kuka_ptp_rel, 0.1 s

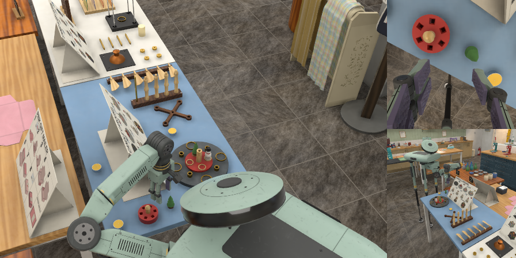R joints -40 105 61 126 60 102 85, 515 -154 137, -1 0 -100, 2 -100 0, 55. Torso joints 618. Base. Camera -175 586 1430, 43 -57 -70, -78 -62 2

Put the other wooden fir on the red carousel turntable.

PTP_REL {A1 1.82, A2 -0.38, A3 0.63, A4 -0.41, A5 0.94, A6 0.06, A7 2.71}
